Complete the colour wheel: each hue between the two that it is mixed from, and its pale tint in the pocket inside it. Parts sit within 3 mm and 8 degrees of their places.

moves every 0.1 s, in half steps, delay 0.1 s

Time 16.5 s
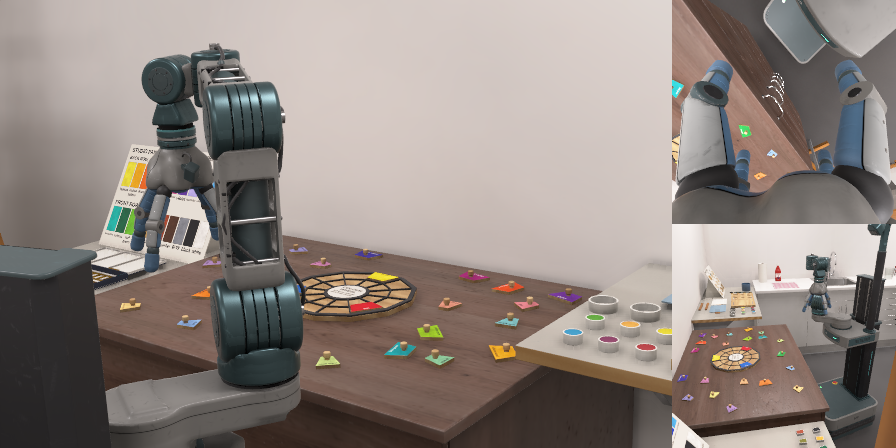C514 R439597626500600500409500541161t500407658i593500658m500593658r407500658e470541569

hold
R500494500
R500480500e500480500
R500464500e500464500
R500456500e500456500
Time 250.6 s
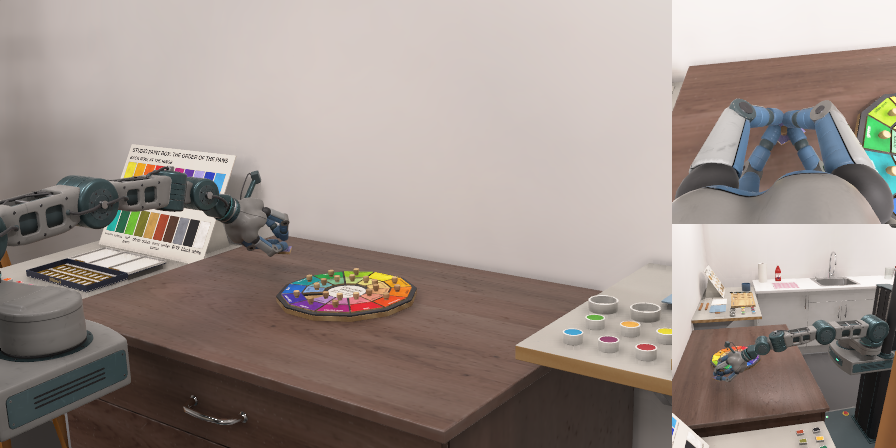C514 R461642796562556555517559421013t500486654i509500652m500518656r482500656e377594704

R491536437498524498500
R492546459498516500500
R495540480
R499528494e497520505
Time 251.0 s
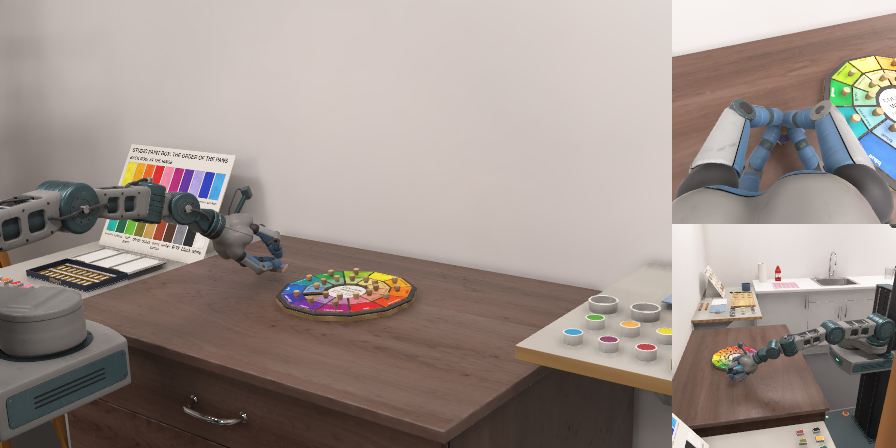C514 R459648782571556544503559419013t500486654i509500652m500518656r482500656e371596698

R500516500
R500512502
R500506502
hold
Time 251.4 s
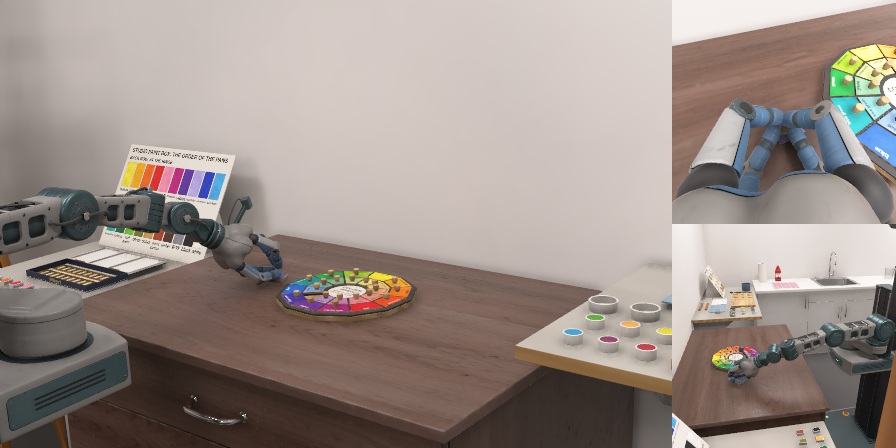C514 R459653781571556543502559419013t500486654i509500652m500518656r482500656e370598699

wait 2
R500500500t500499500i501500500m500491495r509500495
Rt500495502i507500502m500497498r503500498
Rt500490504i514500505m500505501r495500501
R500502500t500489503i515500505m500507501r493500501
R500502500m500508502r492500502
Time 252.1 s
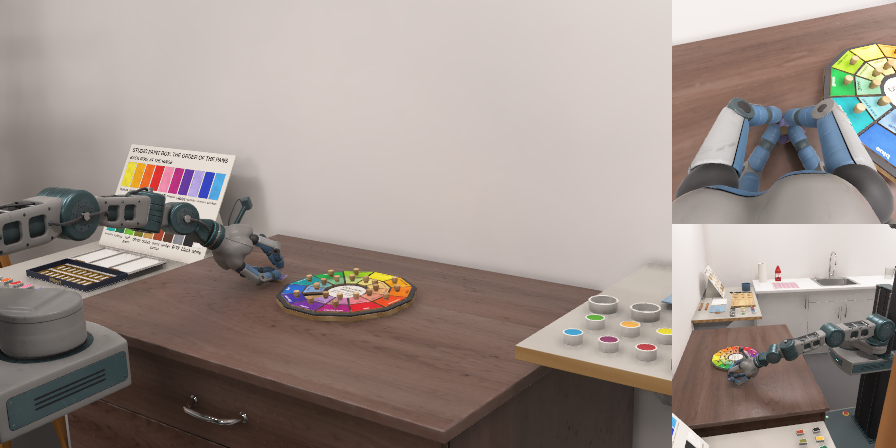C514 R459653781571556542502559419019t500482656i515500654m500520656r480500656e370598699

R500500500m500507502r493500502
R498498500m500508502r493500502
R498494500r493500502
R500482500m500507501r497500500
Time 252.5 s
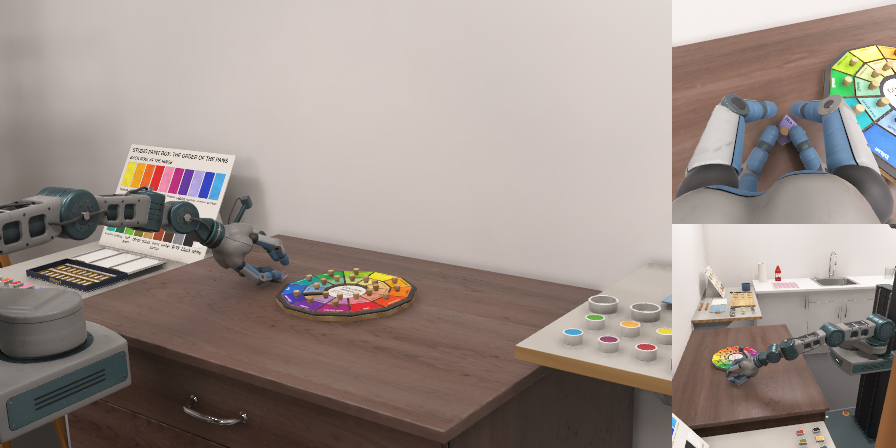C514 R459652781571556543502559419031t500474657i526500657m500524657r475500657e370598699

R500470500t500499500i501500500m500506501r499500500
R500460500492494497500m500501500r501500499
R500458498477486495500t500499500i502500500m500498500
R502464500462474491500
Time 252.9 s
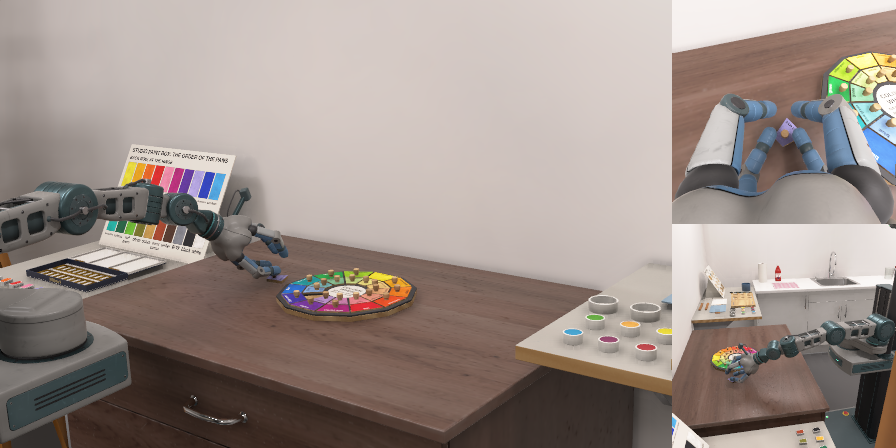C514 R458647781571556542504557418039t500473657i526500657m500531658r472500658e370595698

R500474502452462489500t500498500i502500500r499500500
R500484502441452486500
R502490500433444485500i502500500m500501500r498500500
R502496500427434486500i501500500e525470523
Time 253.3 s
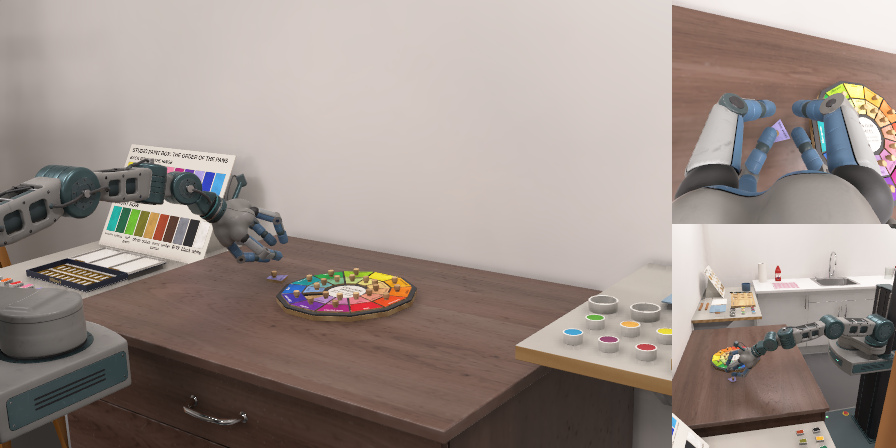C514 R458641781566564539530526408038t500472657i528500658m500528658r472500657e372587700

R502498502426428488500t500499500i502500500m500502500r498500500
R502496502430424488500i501500500
R504498501432420489500t500498500i502500500m500502500
R502498500436416493500i501500500r499500500e536478525
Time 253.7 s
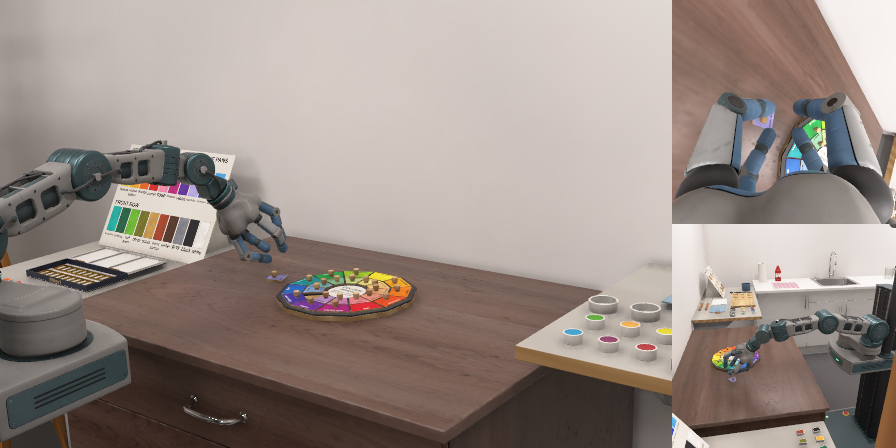C514 R458641781555577532572477434041t500470657i530500658m500530658r470500657e377581706

R504498499439414495500t500498500i502500500m500502500r498500500
R502498500443412496500i501500500
R502498502445410498500t500498500i502500500r498500500
R504498501449408499500i501500500
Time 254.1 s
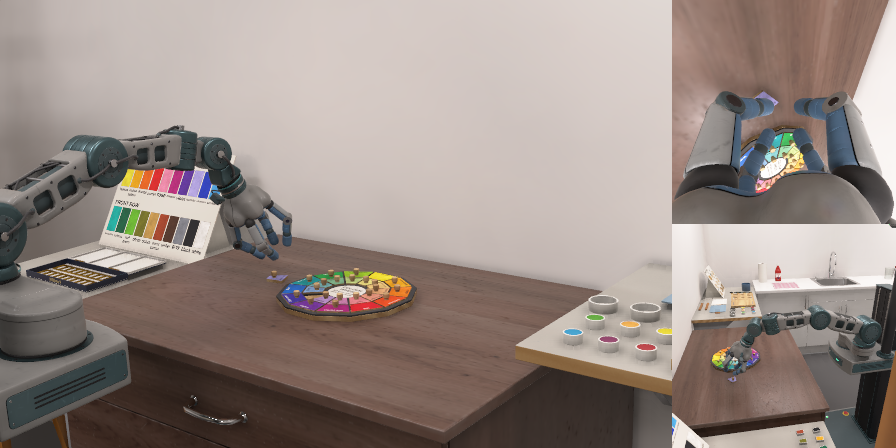C514 R458641781541588525590457502045t500468657i532500658m500532658r468500657e385576711

R504500501452406503500t500498500i502500500m500502500r498500500e546492528
R502498502456404506500t500499500r499500500
R502500502461402508500t500499500i502500500r498500500
R502500500465400509500t500499500r499500500
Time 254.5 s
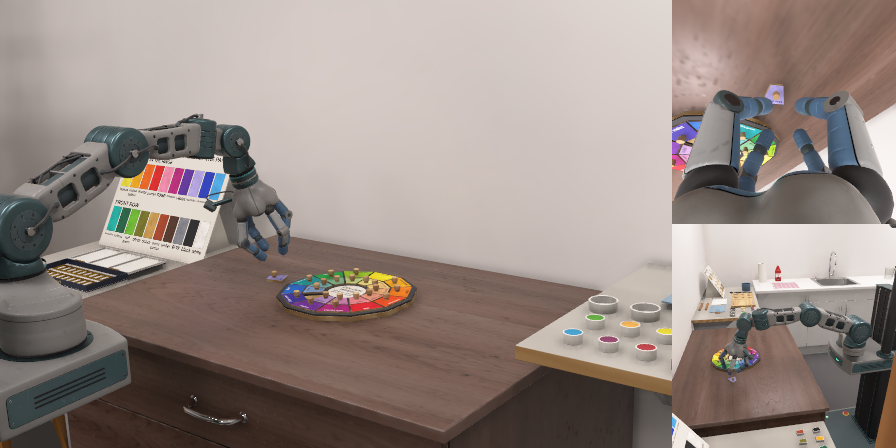C514 R458641781526595515564471571048t500466657i533500658m500533658r466500657e394573717

R502500500469402512500e555504520
R502500502476406514500
R502504502480412515500
R502508500486426512500
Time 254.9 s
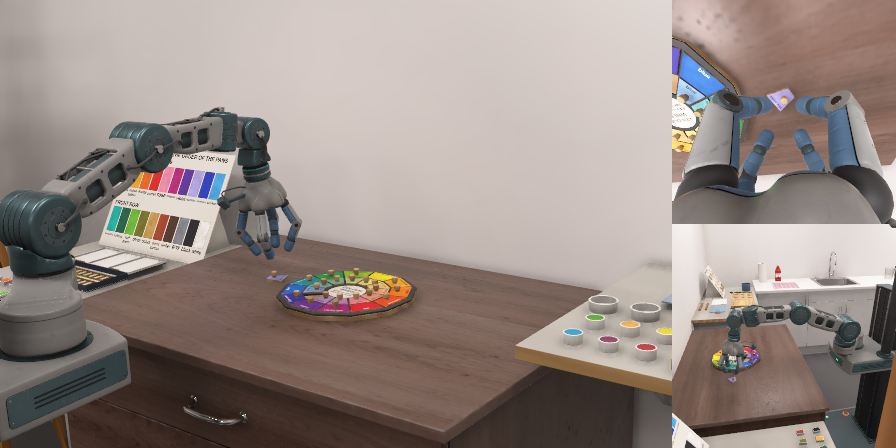C514 R458641781511599506502493600050t500465657i535500658m500534658r466500657e405572721

R502516500490442512500
R500526502493460509500
R502530502497474507500
R502520500
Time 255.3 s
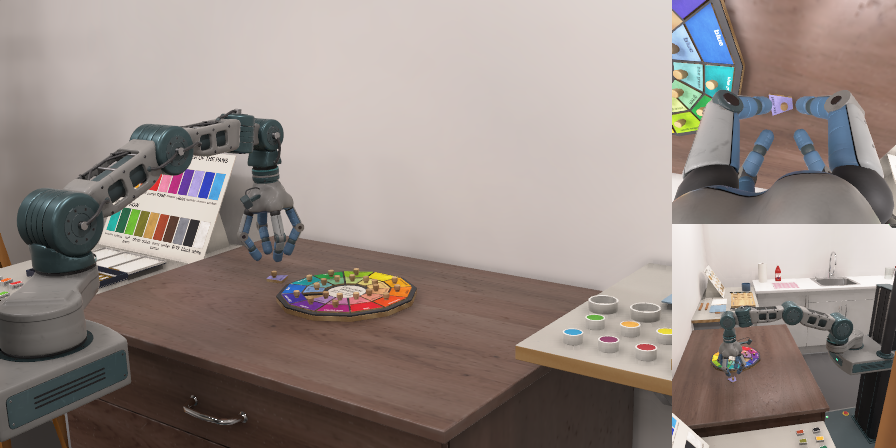C514 R458644781502600500459501591050t500465657i535500658m500534658r466500657e413575723

R500506500500496502500
hold
hold
hold
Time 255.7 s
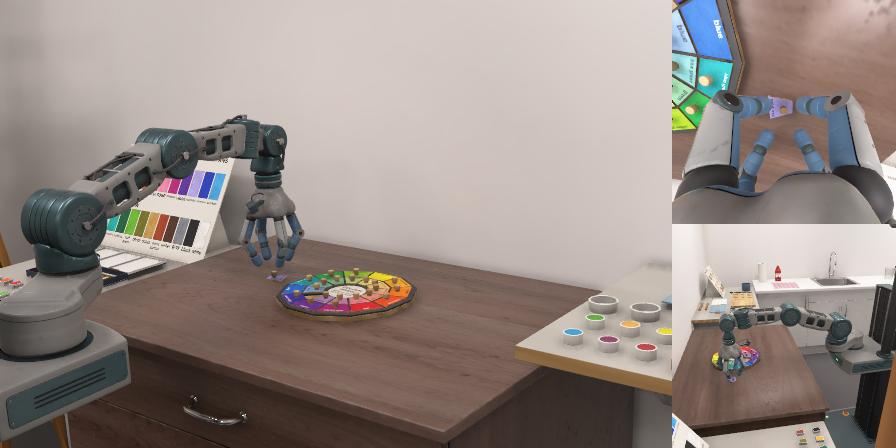C514 R458647781500600499454500589050t500465657i535500658m500534658r466500657e415576724

R500520498502496500500e494512501
R500538498500494500500t500506500i493500500m500493500r506500500
R498540498500496500500t500512500i487500500m500487500r512500500
R500526500t500512500i487500500m500487500r512500500
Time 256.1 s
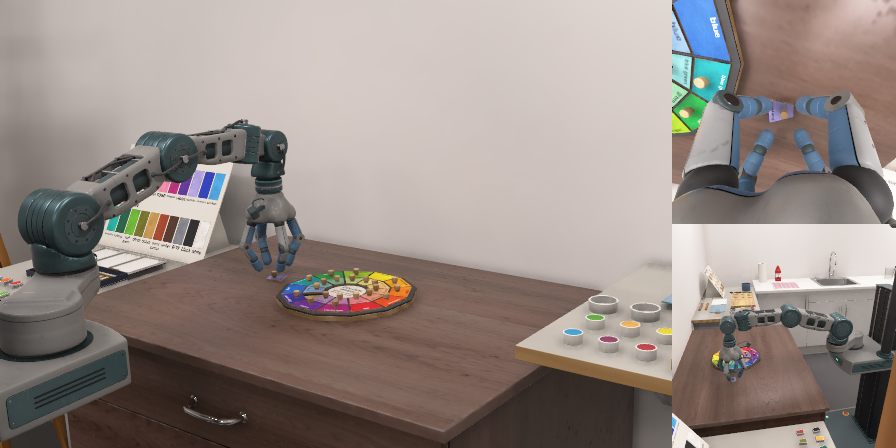C514 R458651780500600500452500588047t500467657i534500658m500533658r467500657e415579724

R500514498t500512500i487500500m500486499r512500500
R500506500t500512500i487500500m500488499r512500500
Rt500508500i494500500m500494500r511500500
R500502500t500505500i494500500m500495500r505500500
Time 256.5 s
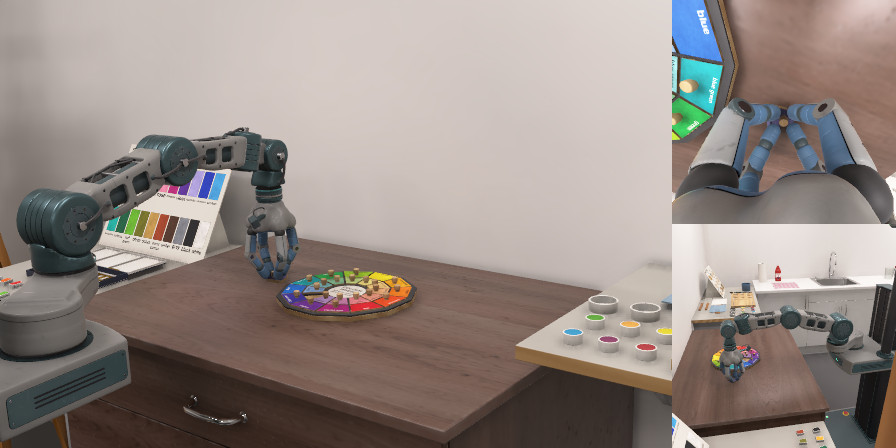C514 R458654780500600500452500588015t500482658i518500658m500516658r481500658e415580724

Rt500502499i495500498m500497499r502500499
R500500498t500505497i489500495m500492496r507500496
R500490498t500508495i484500491m500487492r512500493
R500478498500502500500i484500491r513500493
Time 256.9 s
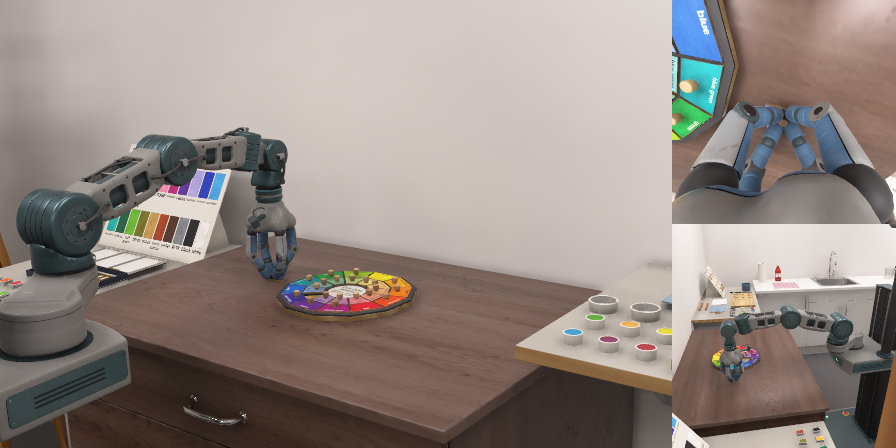C514 R458654780500600500452500588008t500486657i516500659m500513658r485500658e415580724

R505464491500520500500t500506497i486500492m500490495r510500495
R512458482500542500500r509500495
R522460469500566500500i485500492m500490495r510500495
R526470456500584500500t500507496i483500491m500488493r511500494e501484478
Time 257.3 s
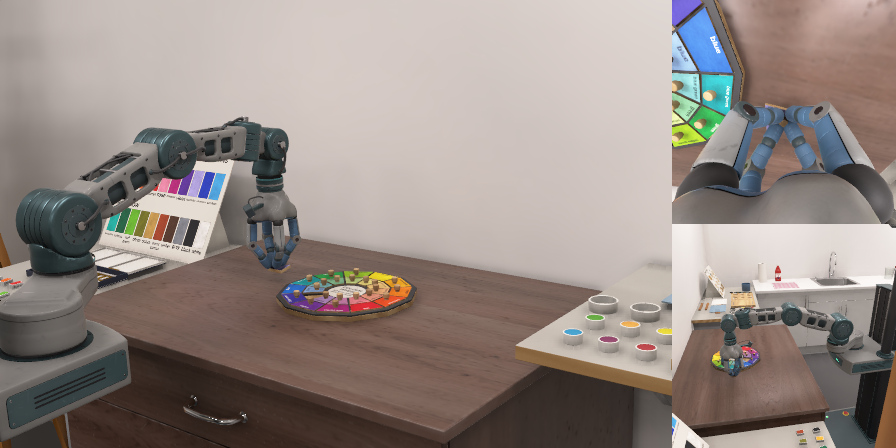C514 R460647778500600500471500596008t500486657i514500658m500513657r486500657e414576722

R535482445500598500500t500508496i488500493m500486492r513500493e504488473
R540490438500606500500t500509496i487500493r514500493e508490471
R545496431500610500500m500486492e510490468
R546500427498610500500
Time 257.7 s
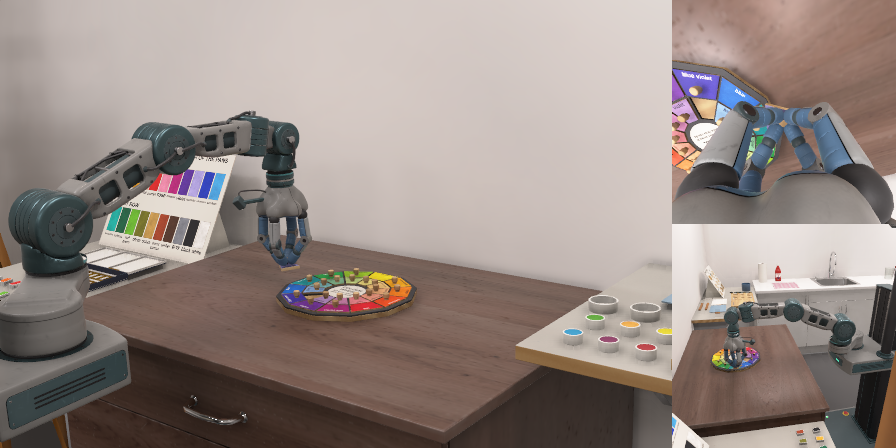C514 R467643766500600500541500591007t500487657i512500657m500513657r486500657e415573717

R544500425498608500500t500509495
R544500425500608500500
R543502429500610500500
R539502436500608500500e518500471
